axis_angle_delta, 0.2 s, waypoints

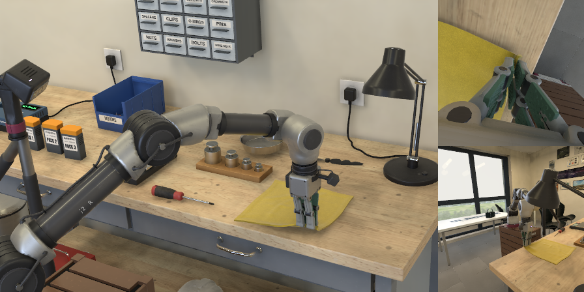R 677 540 945, 1 1 -100, 0 -100 -1, 5. Camera 1409 -929 1942, -51 75 -43, 85 53 -7

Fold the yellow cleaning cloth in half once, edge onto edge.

position: -0.2 2.2 3.0; rotation: 0.43 -0.02 0.90 0.5; gripper: 0.6
